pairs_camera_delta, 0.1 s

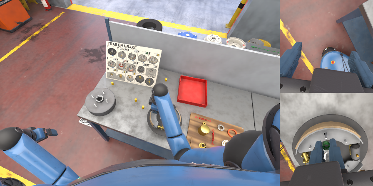R 97 108 830, 0 53 85, 34 -80 50, 15. L -478 227 664, -14 32 94, 87 -42 27, 94. Base. Camera 879, 0 -54 -84

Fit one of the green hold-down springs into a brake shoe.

R: position x=-1 y=+5 z=+9 rotation rx=-0.7 ry=-0.1 rz=+0.0 grip=-15 | L: position x=+0 y=+0 z=+0 | base forward=+0 left=+0 turn_left=+0.0
